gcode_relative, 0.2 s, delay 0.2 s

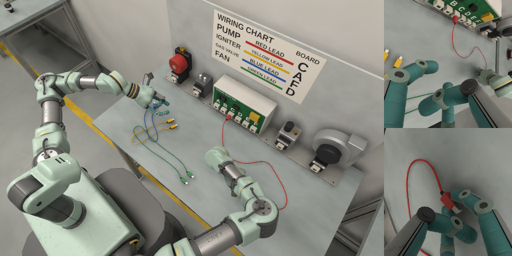R 522 -255 893, 18 -66 -73, -19 71 -68, 23, tips 0 28 102, 14 5 150, -15 7 149. L 508 210 1080, 55 -53 -64, 50 -41 77, 36, tips 0 -29 102, 21 -12 147, -21 -12 147. Base. Camera 163 -315 1896, 35 39 -85, 71 -71 -3

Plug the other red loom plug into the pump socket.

T1 G91 G1 X-15.6 Y40.3 Z4.5 A8.5 B6.6 C-9.7 S8.9
T2 G91 G1 X2.4 Y-1.3 Z-2.1 A0.0 B0.0 C0.0 S35.6
